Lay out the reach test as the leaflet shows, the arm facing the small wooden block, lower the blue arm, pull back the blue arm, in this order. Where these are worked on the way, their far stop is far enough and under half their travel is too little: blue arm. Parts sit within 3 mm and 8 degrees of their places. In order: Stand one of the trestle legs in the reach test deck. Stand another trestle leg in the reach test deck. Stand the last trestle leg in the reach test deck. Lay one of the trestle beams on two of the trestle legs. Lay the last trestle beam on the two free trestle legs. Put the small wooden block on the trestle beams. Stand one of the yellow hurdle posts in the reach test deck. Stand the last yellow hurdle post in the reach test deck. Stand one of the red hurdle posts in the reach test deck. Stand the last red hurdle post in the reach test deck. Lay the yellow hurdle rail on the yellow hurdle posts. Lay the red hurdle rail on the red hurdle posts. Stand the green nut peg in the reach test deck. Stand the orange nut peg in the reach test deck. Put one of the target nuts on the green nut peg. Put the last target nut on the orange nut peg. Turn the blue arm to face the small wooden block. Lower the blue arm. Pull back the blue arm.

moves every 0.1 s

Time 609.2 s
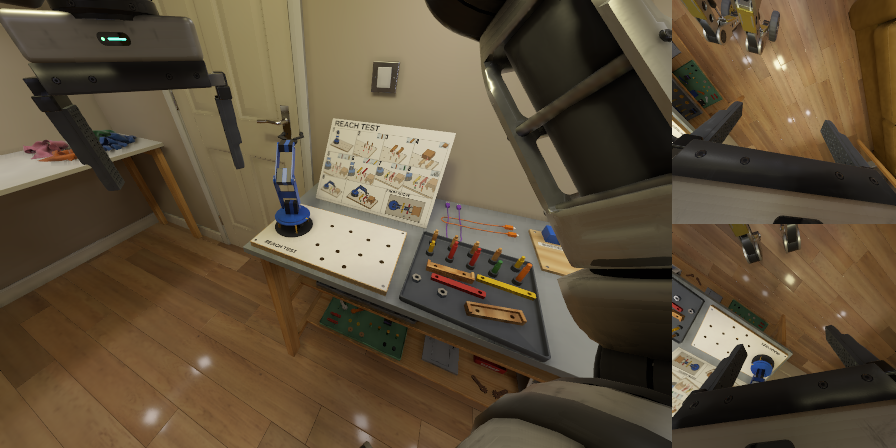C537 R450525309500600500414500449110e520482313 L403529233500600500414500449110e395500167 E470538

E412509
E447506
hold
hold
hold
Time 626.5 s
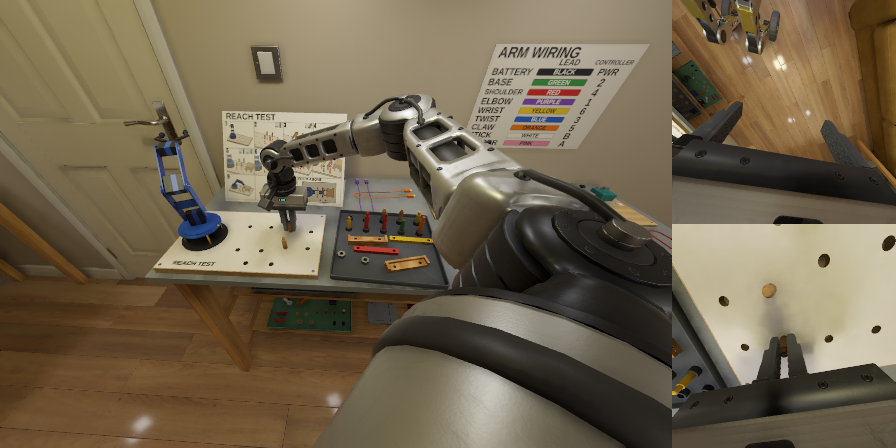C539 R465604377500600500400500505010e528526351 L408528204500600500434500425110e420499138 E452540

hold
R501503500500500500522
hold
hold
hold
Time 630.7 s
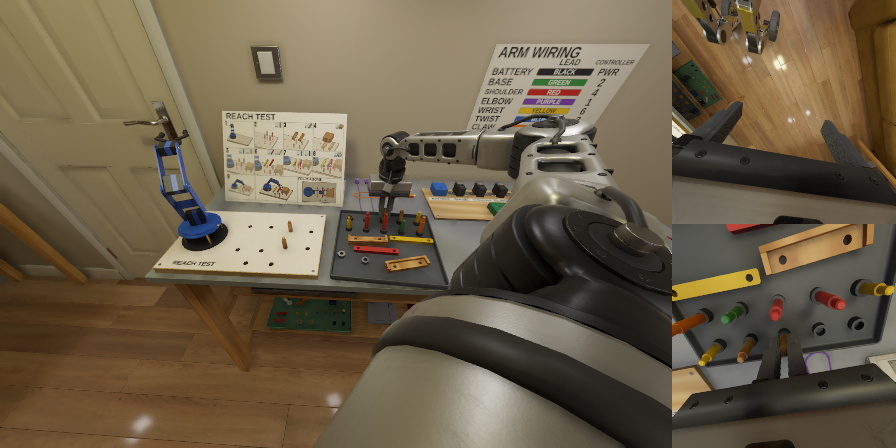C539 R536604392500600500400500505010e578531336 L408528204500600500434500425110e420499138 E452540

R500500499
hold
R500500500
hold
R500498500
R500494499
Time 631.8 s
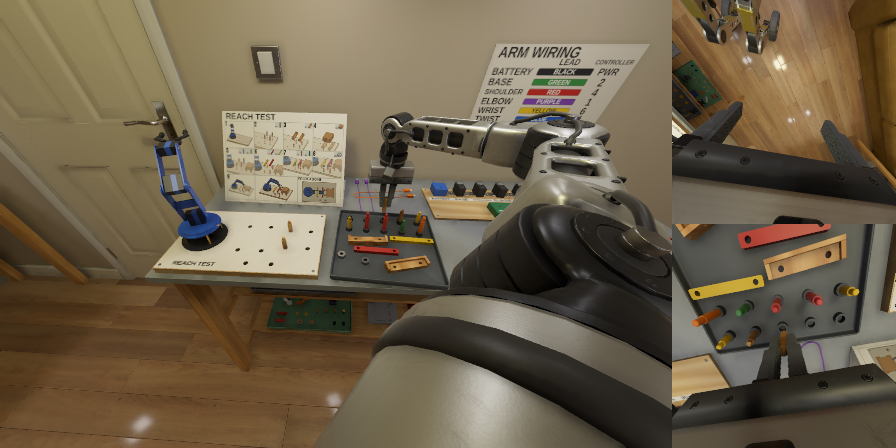C539 R534591390500600501400500505010e580530335 L408528204500600500434500425110e420499138 E452540

R466473482
R455484476
R452495474e483490512 Le500500500
R452503473e479488513
R454507473
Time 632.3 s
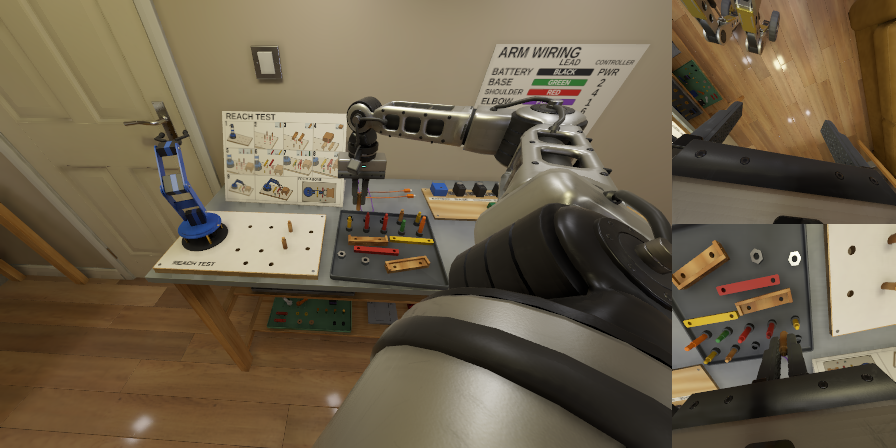C539 R511583378501600501400501505010e572526340 L408528204500600500434500425110e420499138 E452540

R454510472
R453510473
R455511474
R458513476
R465514480e468494509
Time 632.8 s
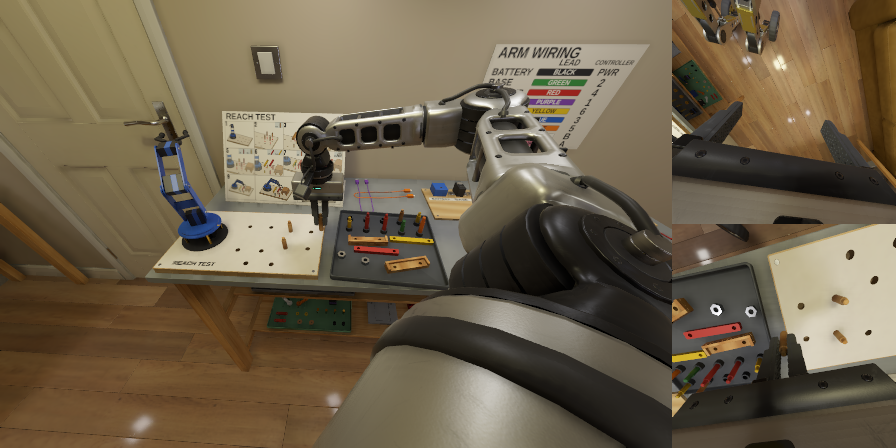C539 R487590364501600500400501505010e555523347 L408528204500600500434500425110e420499138 E452540

R474514485
R484513490
R494513496
R500511500
R502508501
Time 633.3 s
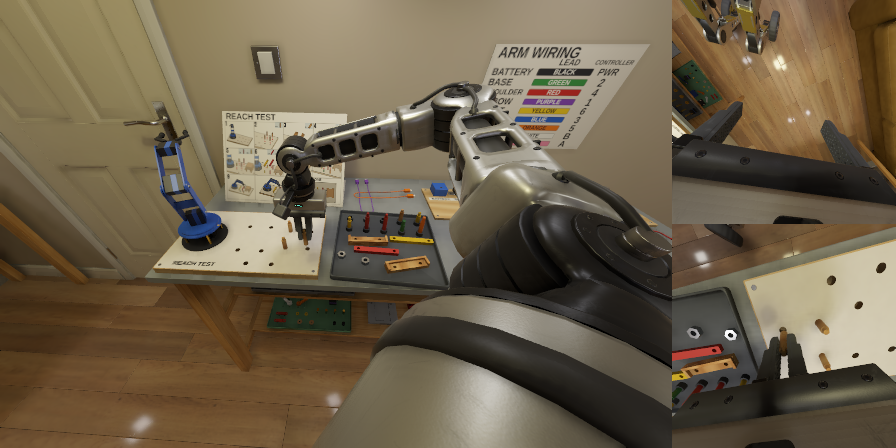C539 R479597359500600500400500505010e548522349 L408528204500600500434500425110e420499138 E452540

R501505500
hold
R501501500
hold
R501501501
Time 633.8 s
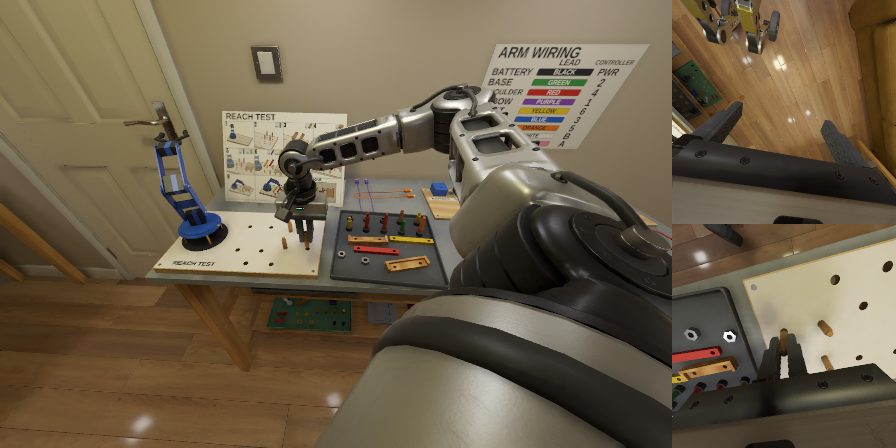C539 R479598359500600500400500505010e548523349 L408528204500600500434500425110e420499138 E452540

hold
hold
hold
R499503500
R499507500
R500509501
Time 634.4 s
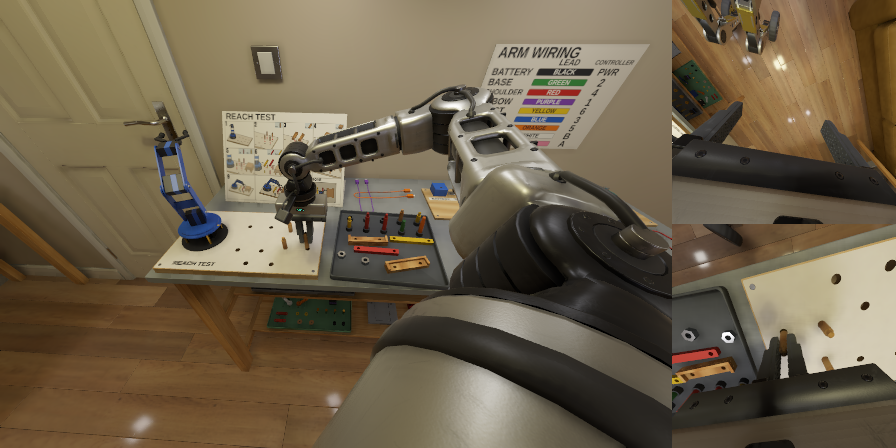C539 R479600359500600500400500505010e547523349 L408528204500600500434500425110e420499138 E452540

R500509501
R500510500
R501512500
R500507500
R500502500
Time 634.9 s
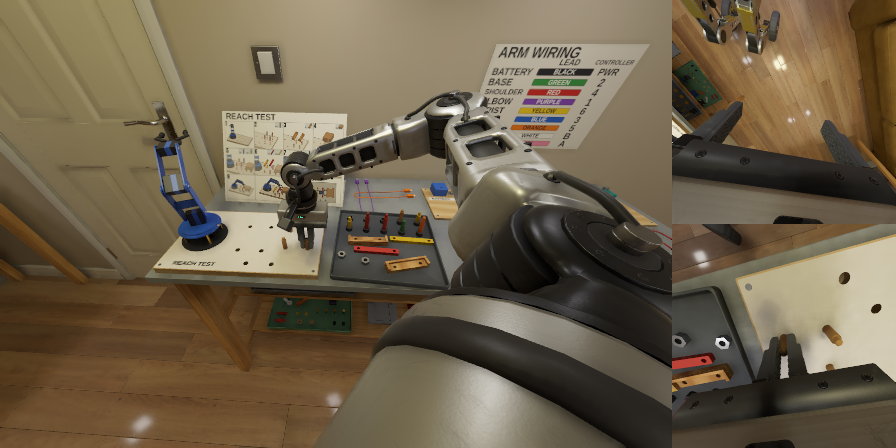C539 R479604359500600500400500505010e546525349 L408528204500600500434500425110e420499138 E452540

hold
hold
R500502500500500500522
hold
hold
hold
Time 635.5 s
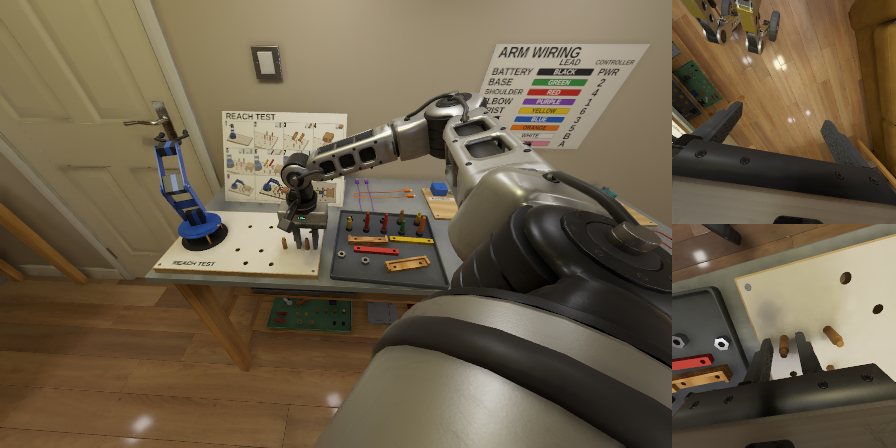C539 R480605359500600500400500505032e546525349 L408528204500600500434500425110e420499138 E452540

R500493500
R500482499
R500471498
R500464498
R506464503
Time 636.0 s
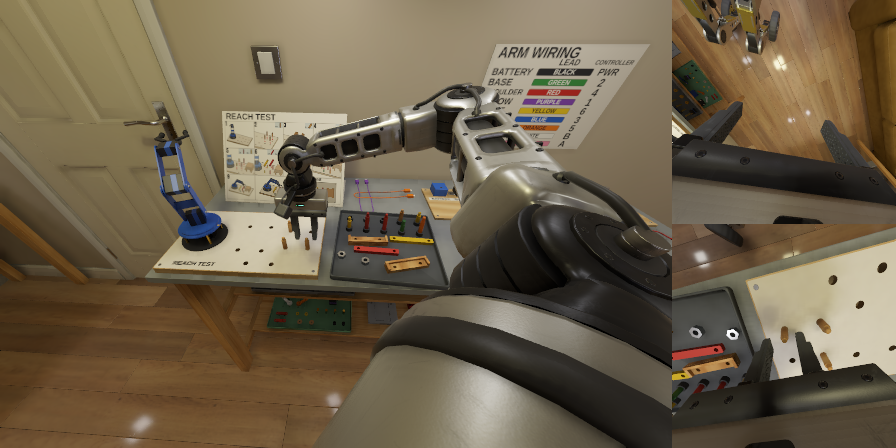C539 R479593359500600501400500505032e549522349 L408528204500600500434500425110e420499138 E452540

R519469509
R532479515
R539490518
R543498520
R544501520
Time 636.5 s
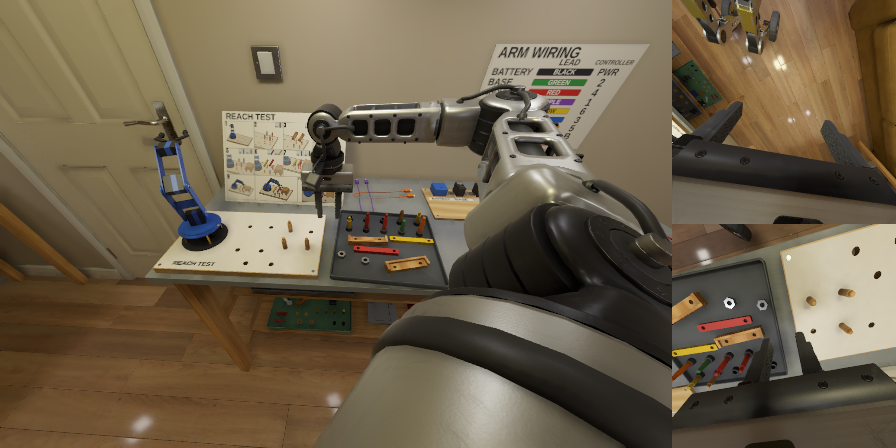C539 R496584367500600500400500505032e565524344 L408528204500600500434500425110e420499138 E452540

R545503520
R547505521
R548506521
R547506520
R545506520
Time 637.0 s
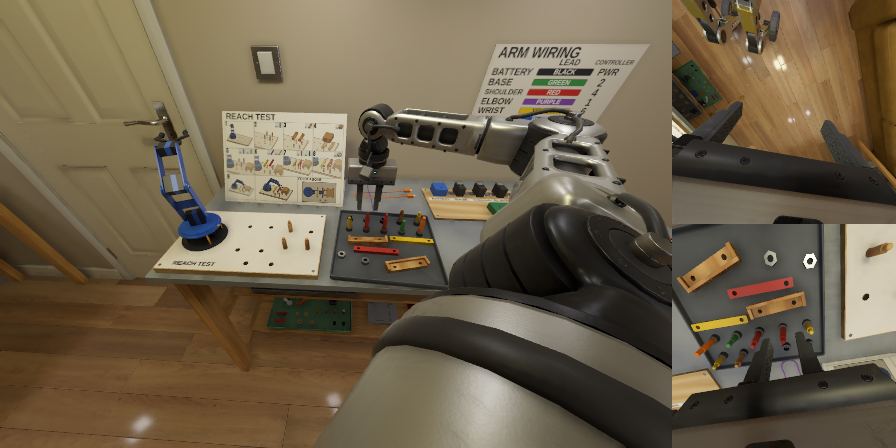C539 R519586377500600500400500505032e580530335 L408528204500600500434500425110e420499138 E452540

R544506520
R542507520e511508489
R539508519e507508491
R533509516
R526510512
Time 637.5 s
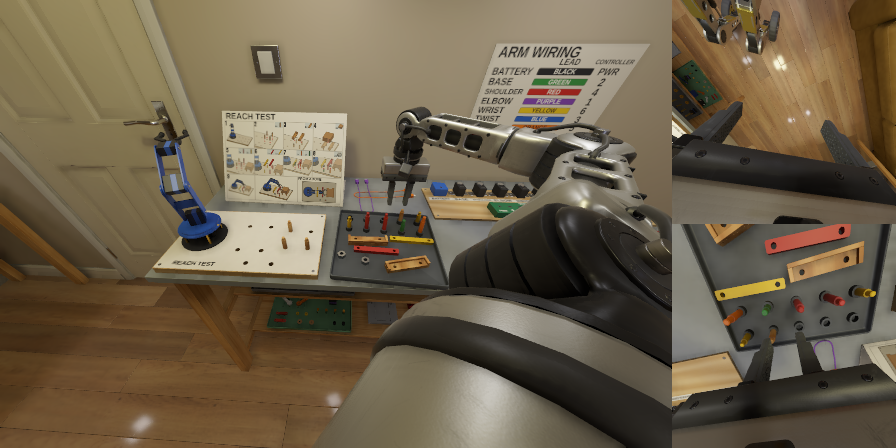C539 R544590388500600500400500505032e586533329 L408528204500600500434500425110e420499138 E452540

R518511508
R508509503
R501505500
R499502500
hold
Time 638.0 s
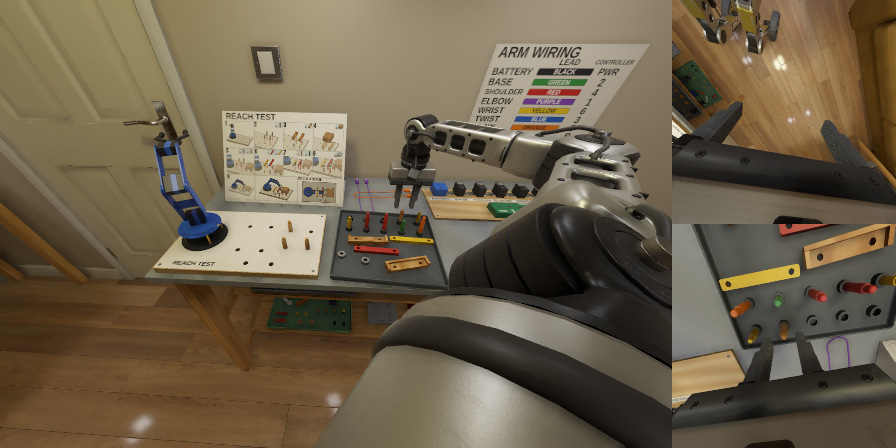C539 R548594390500600500400500505032e586534329 L408528204500600500434500425110e420499138 E452540

hold
hold
R500513499
R500526498
R501526498
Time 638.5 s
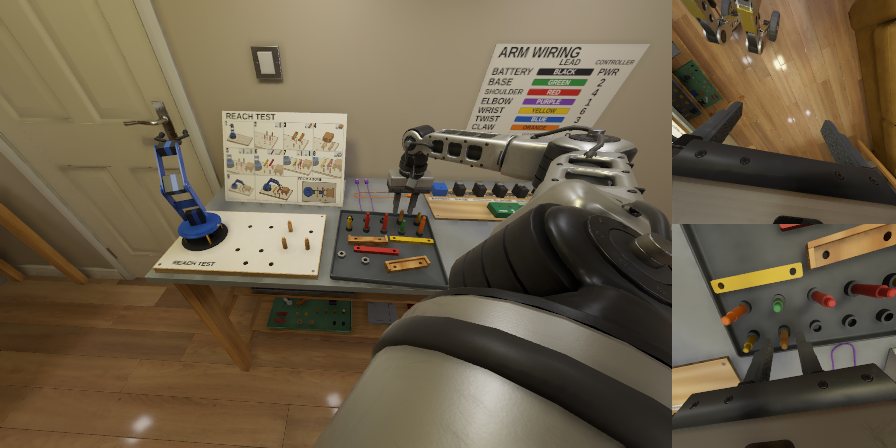C539 R548601390501600500400501505032e586534329 L408528204500600500434500425110e420499138 E452540

R501517499
R500508499
hold
R500500500
R501500500500500500468
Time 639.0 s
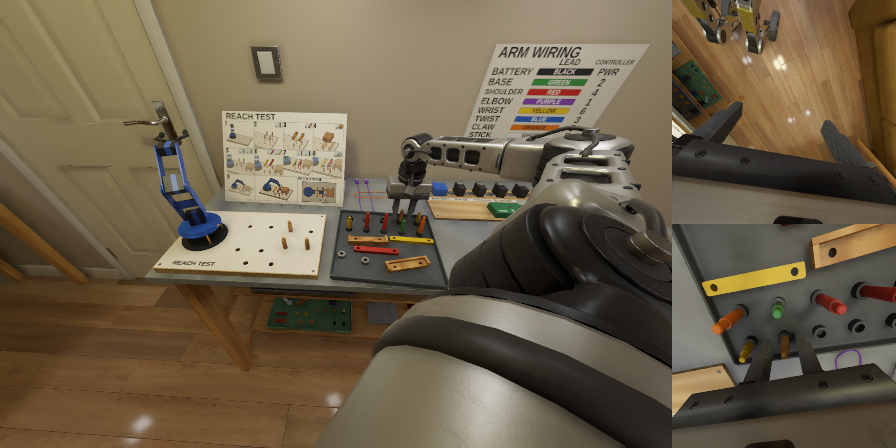C539 R549604390500600500400500505032e586533330 L408528204500600500434500425110e420499138 E452540

R500500500
hold
R500500501
hold
hold
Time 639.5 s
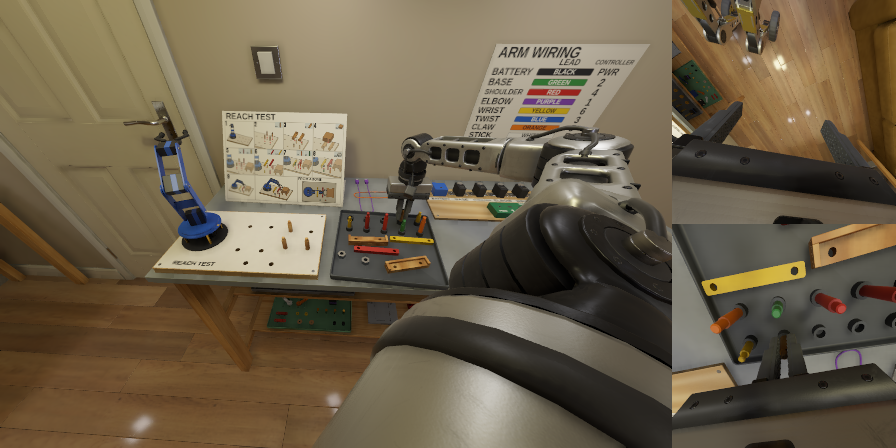C539 R549604390500600500400500505010e585533330 L408528204500600500434500425110e420499138 E452540

R499495500
R499490500
R499482500
R499475500
R499467499
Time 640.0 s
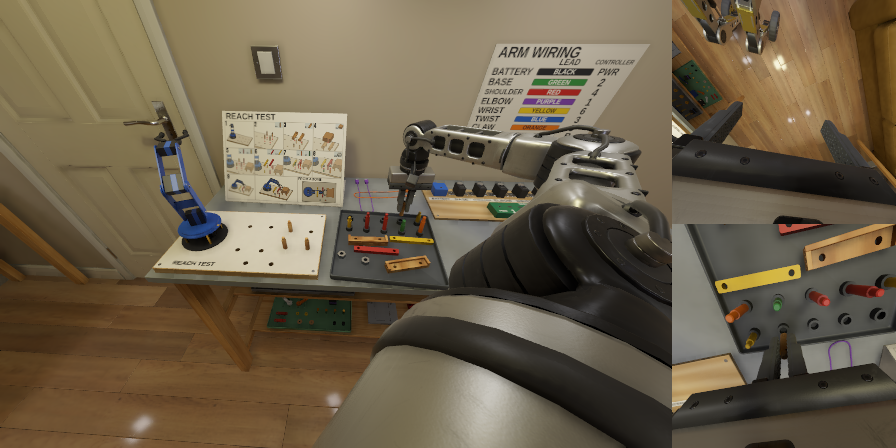C539 R548595390500600500400500505010e586533329 L408528204500600500434500425110e420499138 E452540

R496462497
R483467494
R468477492
R456488490
R450497489
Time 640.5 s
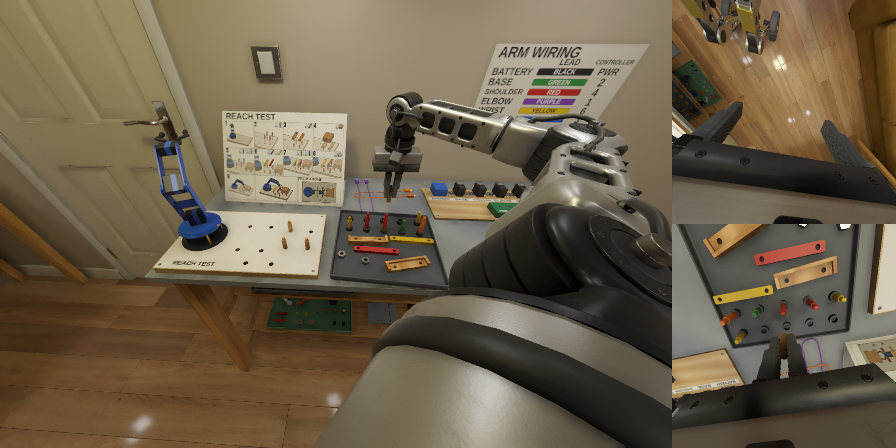C539 R533582386501600501400501505010e583531332 L408528204500600500434500425110e420499138 E452540

R448504489
R447508491e473488518
R448510491e469486519
R449509492e467486518
R449509491
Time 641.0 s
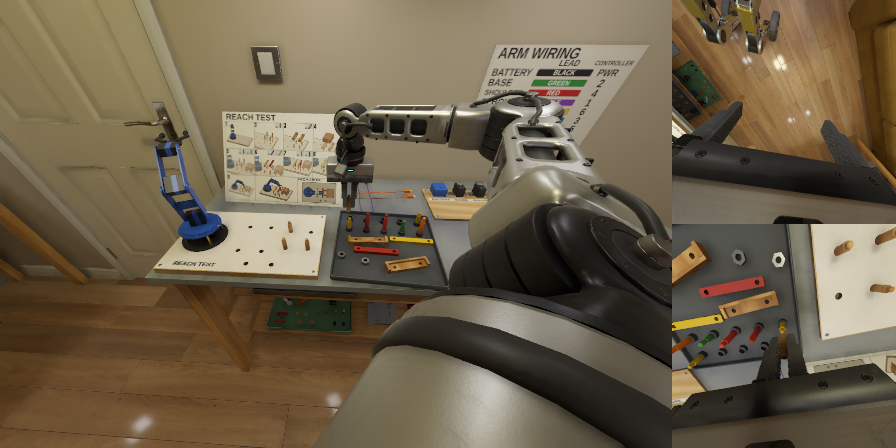C539 R504587381501600500400501505010e567525342 L408528204500600500434500425110e420499138 E452540

R449510491
R452511492
R458513494
R467514495
R477514495
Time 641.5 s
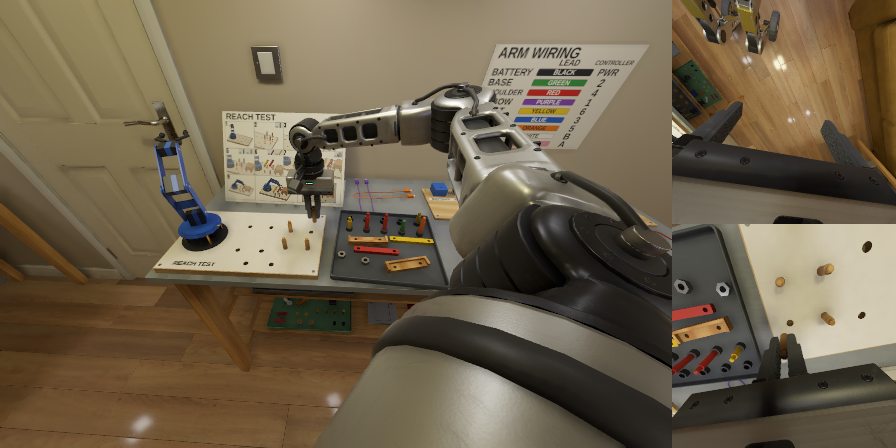C539 R482594377501600500400501505010e548523349 L408528204500600500434500425110e420499138 E452540

R488513497
R497512499
R500508500
R501506499
R501504499
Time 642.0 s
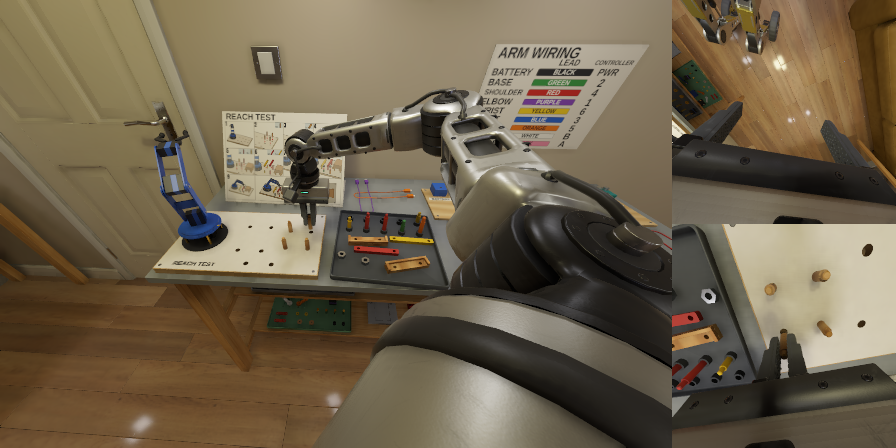C539 R480599376500600500400500505010e544524350 L408528204500600500434500425110e420499138 E452540

hold
R501501500
hold
hold
hold
R500503499
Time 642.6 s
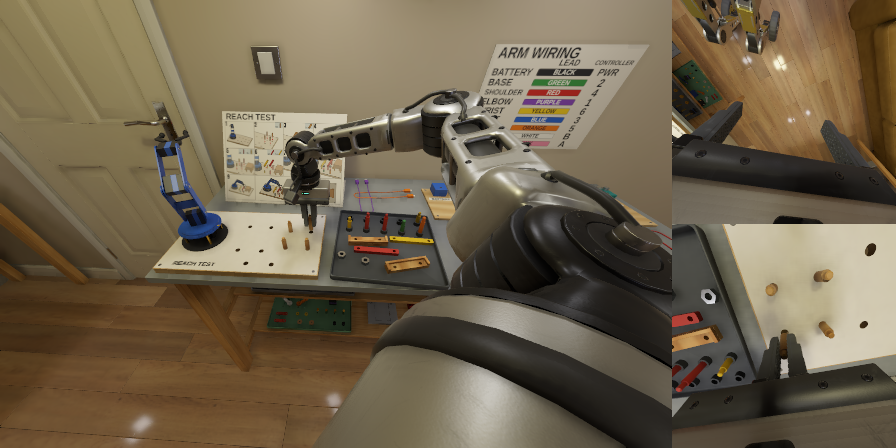C539 R480599376500600500400500505010e545525350 L408528204500600500434500425110e420499138 E452540

R500507499
R500509499
R500510499e495500501
R500511499
R501513499
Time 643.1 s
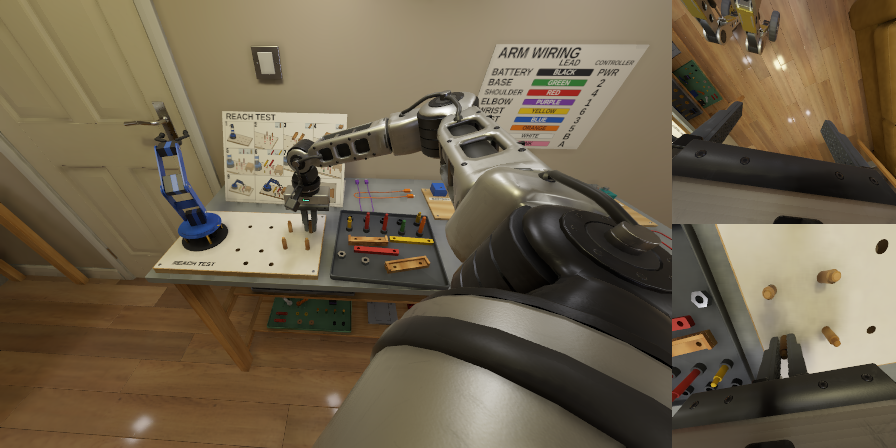C539 R480604375500600501400500505010e544525350 L408528204500600500434500425110e420499138 E452540

R501508499
R501503499
hold
hold
R501503499499500500522
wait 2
